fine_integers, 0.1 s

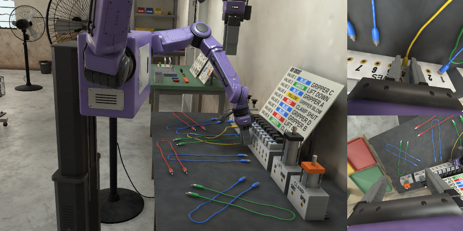R 390 -163 459, 0 0 -100, 0 100 0, 94. L 537 226 43, 27 5 -96, -16 99 0, 24. Base. Camera 305 -1079 541, -6 95 -30, 100 8 5
39041,-16345,45907,-39,31393,9,9400,53679,22638,4327,-2287,28515,381,2411,0,0,0

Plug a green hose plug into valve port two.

39101,-16316,45889,-42,31398,19,9400,53608,22692,4913,-2293,28527,385,2411,-4,0,2
